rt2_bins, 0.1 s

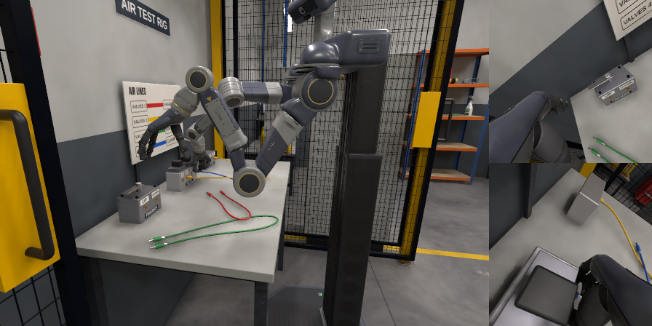R 563 -298 40, 14 21 -97, -20 -95 -24, 0, tips 19 36 106, 19 57 108, 7 45 63, -10 43 56, -22 42 51. L 499 236 262, 0 0 -100, -100 0 0, 96, tips 15 12 123, 21 -106 124, 4 -106 125, -13 -107 122, -28 -104 102. Base. Camera 209 941 430, 9 -96 -26, -100 -9 0

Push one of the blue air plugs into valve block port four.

0 128 128 128 128 128 128 255 128 126 130 128 130 129 128 128 128 128 128 128 128 128 128 128 128 128 128 128 128 0 128 128 128 128 128 128 128 128 128 128 128 128 128 128 128 128 128 128
